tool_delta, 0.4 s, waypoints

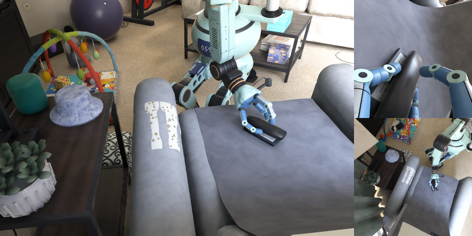R 276 530 644, 50 44 -75, -60 -45 -66, 41, tips 0 -31 147, 18 10 144, -29 18 147. Camera 1025, -2 61 79, 100 3 0

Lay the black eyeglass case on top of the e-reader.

R500500500500500500506t500497500i503502500m498501500
